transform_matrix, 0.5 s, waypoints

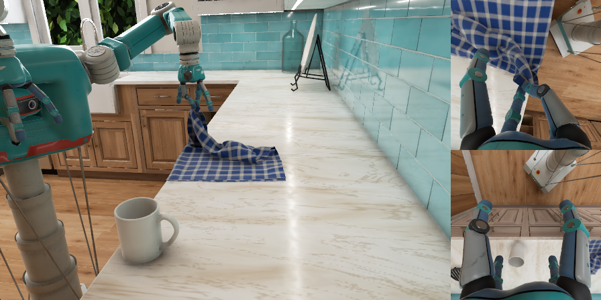R 418 1 233, 0 0 -100, 0 100 0, 126, tips 0 -73 123, 72 0 123, 0 72 123, -72 0 123. L 250 486 165, -1 5 -100, 17 -98 -5, 0, tips 0 1 122, 75 0 122, 0 -8 129, -78 0 121. Camera 1141 -23 401, -77 53 -36, 58 81 -3
right matrix: -1.000 0.000 -0.002 0.418 0.000 1.000 0.000 0.001 0.002 0.000 -1.000 0.233; gripper: 0.126; thumb: 0.000 -0.073 0.123; index: 0.072 0.000 0.123; middle: 0.000 0.072 0.123; ring: -0.072 0.000 0.123
left matrix: 0.985 0.170 -0.014 0.250 0.170 -0.984 0.046 0.486 -0.005 -0.048 -0.999 0.165; gripper: 0.000; thumb: 0.000 0.001 0.122; index: 0.075 0.000 0.122; middle: 0.000 -0.008 0.129; ring: -0.078 0.000 0.121

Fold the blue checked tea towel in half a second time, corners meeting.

right matrix: -1.000 0.000 -0.001 0.418 0.000 1.000 0.000 0.001 0.001 0.000 -1.000 0.233
left matrix: 0.922 -0.381 0.065 0.310 -0.387 -0.913 0.132 0.428 0.009 -0.147 -0.989 0.095; thumb: 0.000 -0.021 0.105; index: 0.076 0.000 0.122; middle: 0.000 0.037 0.094
